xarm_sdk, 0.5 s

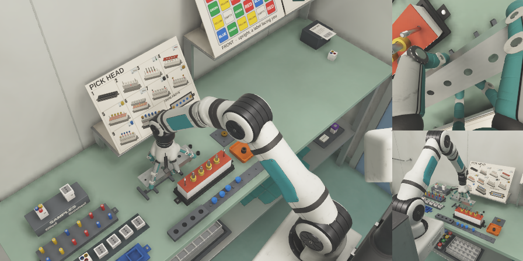R 650 -1 114, 0 0 -100, 99 -14 1, 57, tips 0 -34 145, 100 -36 138, 19 33 145, -19 33 146, -102 -36 137. Camera -5 597 1409, 41 -48 -78, -76 -65 0
arm.set_servo_cartesian([649.7, -0.6, 113.6, 179.7, 0.1, 81.7])
arm.set_gripper_position(308)
arm.move_thumb(0.0, -34.2, 144.9)
arm.move_index(100.4, -36.4, 137.8)
arm.move_middle(18.7, 32.9, 145.5)
arm.move_ring(-18.8, 32.9, 145.7)
arm.move_little(-102.1, -36.5, 137.2)

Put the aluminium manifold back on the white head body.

arm.set_servo_cartesian([573.1, -73.4, 162.4, 180.0, 0.2, 81.6])
arm.set_gripper_position(229)
arm.move_thumb(0.0, -0.2, 124.9)
arm.move_index(95.2, -30.3, 141.9)
arm.move_middle(13.2, 0.9, 132.0)
arm.move_ring(-12.8, 0.9, 131.7)
arm.move_little(-98.0, -31.6, 140.7)
